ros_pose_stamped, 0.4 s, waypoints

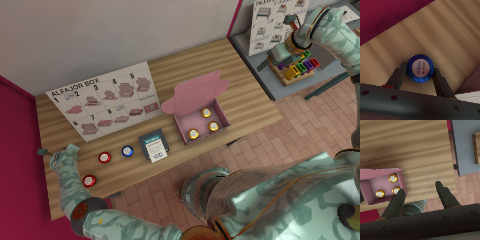R 462 -258 1141, 21 0 -98, 0 -100 0, 66. L 541 669 820, 44 35 -82, 62 -78 0, 55. Base. Camera 212 239 1636, 32 -17 -93, -39 -92 3
right_pose: {position: {x: 0.4623, y: -0.2578, z: 1.1412}, orientation: {x: -0.994, y: -0.002, z: -0.106, w: 0.000}}
right_gripper: {position: 0.0657}
left_pose: {position: {x: 0.5409, y: 0.6689, z: 0.8202}, orientation: {x: -0.901, y: -0.315, z: -0.280, w: 0.098}}
left_gripper: {position: 0.0550}
base: {forward: 0.0000, left: 0.0000, turn_left: 0.000}

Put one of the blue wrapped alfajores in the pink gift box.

right_pose: {position: {x: 0.4624, y: -0.2580, z: 1.1411}, orientation: {x: -0.994, y: -0.002, z: -0.106, w: 0.000}}
left_pose: {position: {x: 0.5270, y: 0.6565, z: 0.8538}, orientation: {x: -0.901, y: -0.315, z: -0.281, w: 0.098}}
left_gripper: {position: 0.0510}
base: {forward: 0.0001, left: -0.0002, turn_left: 0.000}
